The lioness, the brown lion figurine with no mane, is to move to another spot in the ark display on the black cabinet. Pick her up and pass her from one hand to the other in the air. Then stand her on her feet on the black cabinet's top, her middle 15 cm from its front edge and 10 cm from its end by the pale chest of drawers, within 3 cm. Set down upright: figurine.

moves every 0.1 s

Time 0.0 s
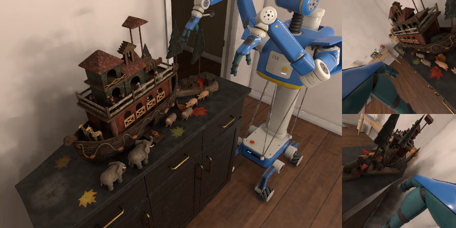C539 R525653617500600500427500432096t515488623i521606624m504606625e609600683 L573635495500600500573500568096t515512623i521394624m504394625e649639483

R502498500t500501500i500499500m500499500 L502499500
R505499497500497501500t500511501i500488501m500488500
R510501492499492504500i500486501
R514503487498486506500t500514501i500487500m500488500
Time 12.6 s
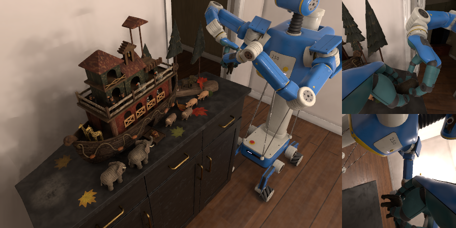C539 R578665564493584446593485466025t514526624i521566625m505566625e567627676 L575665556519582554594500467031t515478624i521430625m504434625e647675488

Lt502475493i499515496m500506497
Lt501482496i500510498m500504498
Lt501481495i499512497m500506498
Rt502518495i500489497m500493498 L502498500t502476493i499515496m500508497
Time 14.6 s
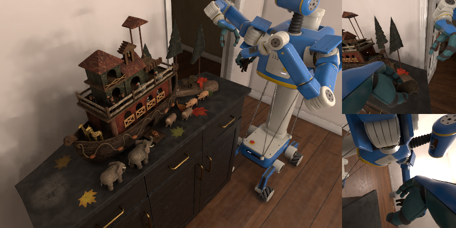C539 R577649589493584446593485466055t515512624i521582625m505582626e588627693 L591652540503587550600500494024t515473624i521434625m504433625e661668476

L509493494499497500500
L503497499
hold
hold
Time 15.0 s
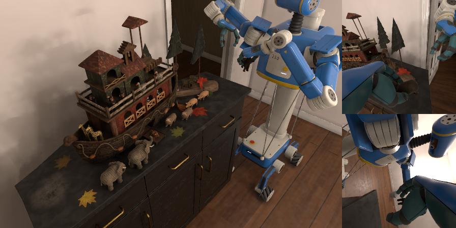C539 R577649589493584446593485465055t515512624i521582625m505582626e588627693 L591651539502587549600500496024t515473624i521434625m504433625e662667475

hold
B499504495
B498512485
B497521475
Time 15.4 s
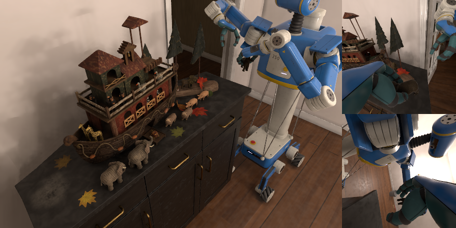C539 R578649590492584446592485463055t515512624i521582625m505582626e591627693 L591652541504587549600500493024t515473624i521434625m504433625e662667474

B496530465
B495538455
B494545446
B494550439
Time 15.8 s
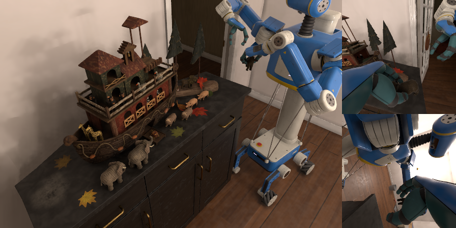C539 R592649592484584448585485450055t515512624i521582625m505582626e615627693 L598651541510587548598500479024t515473624i521434625m504433625e658667466

B494556433
B494560427
B493563424
B493567420
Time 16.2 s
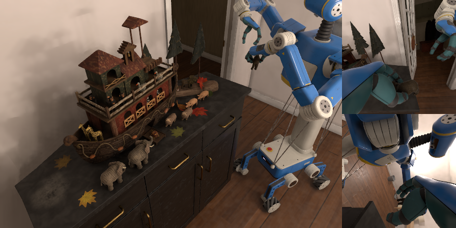C539 R611649593473584452572485433055t515512624i521582625m505582626e655627687 L605652542521587545591500458024t515473624i521434625m504433625e648667456

B493568419
B494566420
B494565421
B494562425
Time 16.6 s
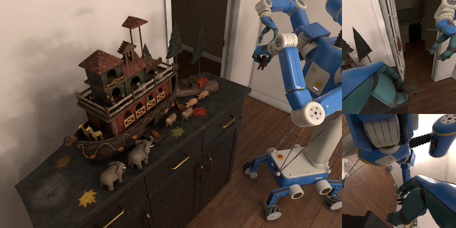C539 R632649589462584461554486417055t515512624i521582625m505582626e697627669 L615651540531587539578500438024t515473624i521434625m504433625e635667448

B494558430
B494554435
B494548442
B495542450
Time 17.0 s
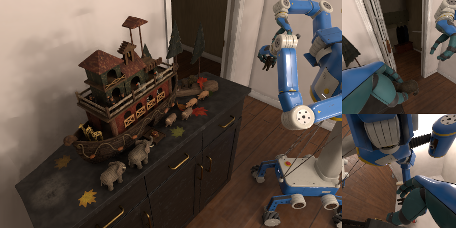C539 R647649582455584468538486409055t515512624i521582625m505582626e728627648 L621651538537587532565500424024t515473624i521434625m504433625e623667443

B495534459
B496525469
B497517479
B499508490
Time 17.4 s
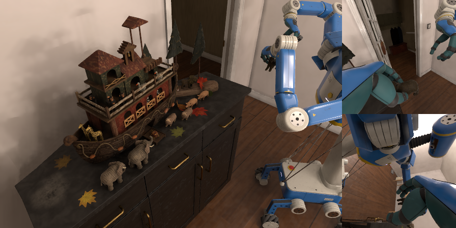C539 R653648578453584472530486406055t515512624i521582625m505582626e741627635 L623651536540587529559500419024t515473624i521434625m504433625e617667442

B501503497
B503504500
B505508500
B507512500
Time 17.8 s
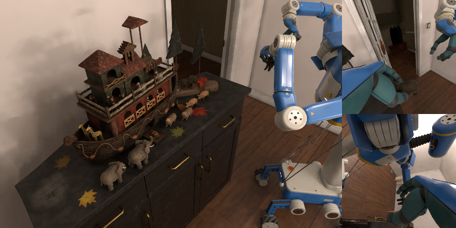C539 R652649578453583472530485406055t515512624i521582625m505582626e741627633 L622651537540587528558500419024t515473624i521434625m504433625e615667441

B509517499
B511521498
B514525498
B516527498
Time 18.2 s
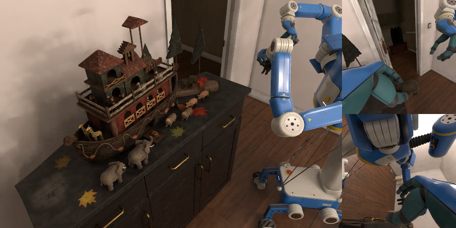C539 R646649568453584472529485406055t515512624i521582625m505582626e735627625 L615651527540587529558500418024t515473624i521434625m504433625e609667433

B518531498
B520535497
B521538497
B523541497
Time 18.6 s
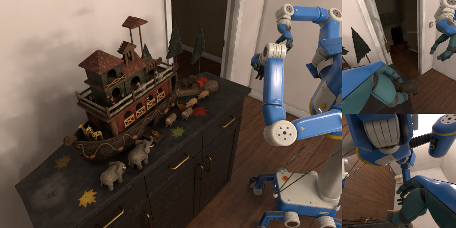C539 R635649556452584473529485405055t515512624i521582625m505582626e725627612 L605651514540587528557500418024t515473624i521434625m504433625e598667420

B525545496
B527548496
B528550496
B530553495
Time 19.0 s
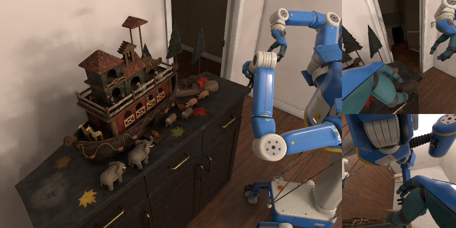C539 R621649538452584473527485405055t515512624i521582625m505582626e712627594 L590651497541587528556500417024t515473624i521434625m504433625e582667403

B531555495
B532557496
B533559495
B535561495
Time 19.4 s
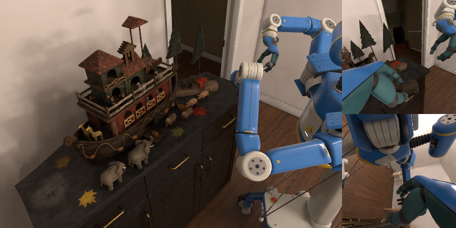C539 R603649517452584474526485405055t515512624i521582625m505582626e696627571 L572651476541587527555500416024t515473624i521434625m504433625e563667383

B535562495
B536564495
B537565495
B537565494
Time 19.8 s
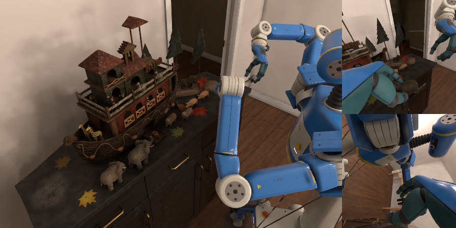C539 R584649493451584475525485404055t515512624i521582625m505582626e678627547 L551651453542587527554500416024t515473624i521434625m504433625e542667361

B537566494
B538567495
B538566495
B538567494
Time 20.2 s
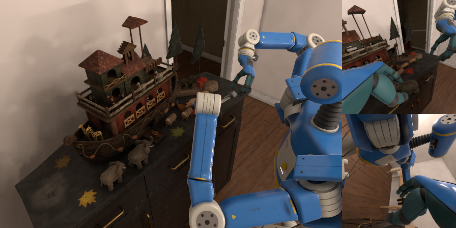C539 R563649470451584476523485404055t515512624i521582625m505582626e658627522 L530651431542587526552500415024t515473624i521434625m504433625e519667339

B537566494
B537565495
B536563495
B535562495
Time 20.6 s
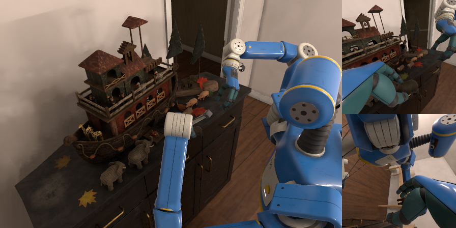C539 R542649447451584476521485403055t515512624i521582625m505582626e638627498 L509651408543587525551500414024t515473624i521434625m504433625e496667317

B534561495
Lt506467486m500514494 B533558495
B532557495
B531555496
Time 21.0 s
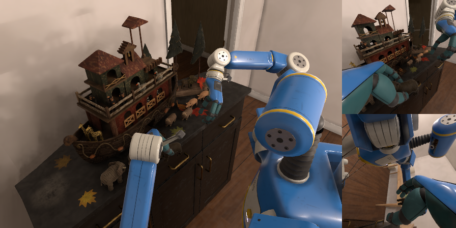C539 R524649427450584477520485403055t515512624i521582625m505582626e620627476 L490651389543587525550500413024t517473624i520433625m504434625e475667297

B530554496
Lt503467487m501513495 B528550496
B527547496
B525544496
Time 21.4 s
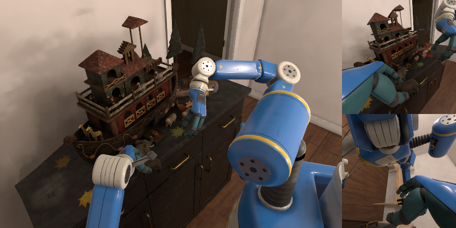C539 R507649410450584478519486403055t515512624i521582625m505582626e604627458 L473651372543587524549500413024t517473624i520433625m503434625e457667281

B523542496
B521538497
B520534497
Lt502467487 B518532497
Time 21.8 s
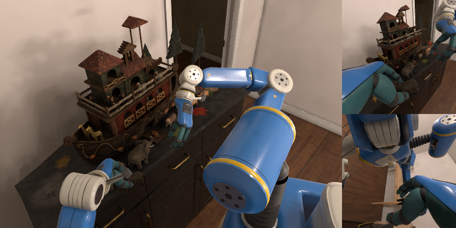C539 R495649398450584478518486403055t515512624i521582625m505582626e592627444 L460651360543587524548500412024t517473624i520433625m503434625e443667268

B516528498
B513524498
B511520498
B509516499
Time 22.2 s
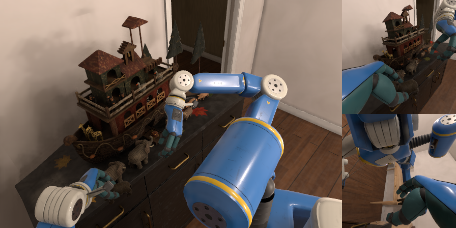C539 R487649390450584479517486403055t515512624i521582625m505582626e584627435 L452651352544587524547500412024t516473624i520433625m503434625e434667260

B507512499
B504508499
B502504500
hold
